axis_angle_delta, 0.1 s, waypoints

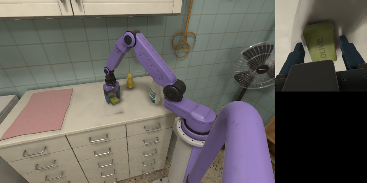R 534 -65 890, 0 0 -100, -32 -95 0, 72. Camera 25 464 1444, 42 -71 -57, -86 -51 0

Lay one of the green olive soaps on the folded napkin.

position: 0.0 0.0 6.7; rotation: 0.25 0.19 0.95 0.5
